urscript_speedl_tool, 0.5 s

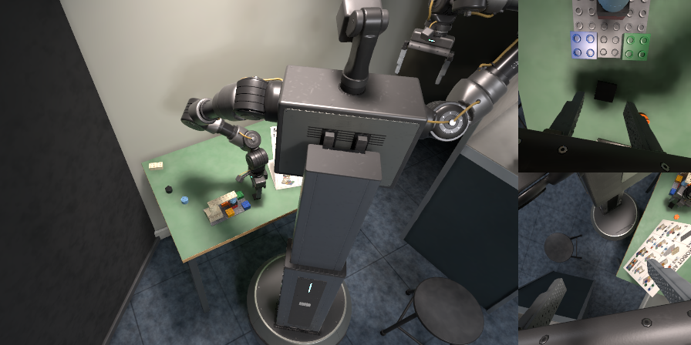R 492 596 913, -10 98 -19, -89 0 45, 110. L 3 1229 952, 0 100 0, -32 -1 95, 54. Base. Camera 2022, 1 76 65, 100 -1 0

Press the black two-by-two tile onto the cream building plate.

speedl(in_tool([0.000, 0.000, 0.000, 0.00, 0.00, 0.00]), a=5) # right
rq_move(0) # right
speedl(in_tool([0.003, 0.001, 0.053, 0.00, 0.00, 0.02]), a=5) # left
rq_move(130) # left
set_base([0.000, 0.000, 0.000])
